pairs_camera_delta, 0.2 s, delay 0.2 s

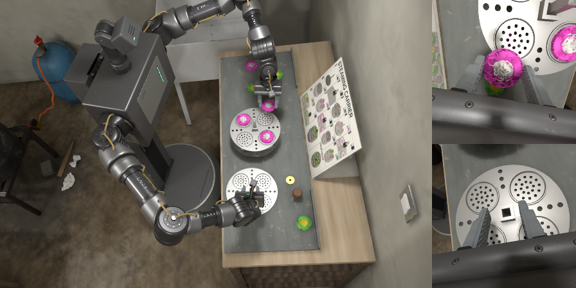R 142 184 1528, 14 -29 95, 99 -1 -15, 43. L 224 -168 1604, 11 66 75, -98 -6 19, 56. Camera 1506, -14 -47 -87

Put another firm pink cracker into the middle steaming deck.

R: position x=+1 y=+0 z=+0 rotation rx=-0.1 ry=-0.1 rz=+0.0 | L: position x=-16 y=+39 z=-12 rotation rx=-1.0 ry=-4.5 rz=-7.6 grip=-6
